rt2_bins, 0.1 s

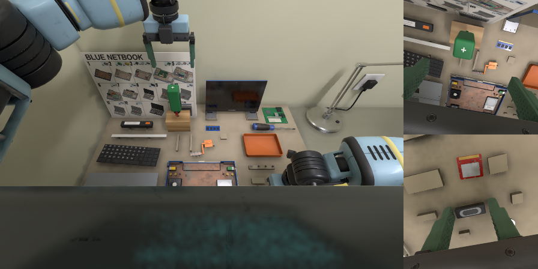R 265 -265 843, 0 -1 -100, 0 -100 1, 48. L 579 90 1143, 0 0 -100, 0 -100 0, 110. Base. Head 0 54. Camera 107 0 1417, 58 0 -81, 0 -100 0

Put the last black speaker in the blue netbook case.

0 128 128 128 128 128 128 237 128 128 128 128 128 128 0 128 128 128 128 128
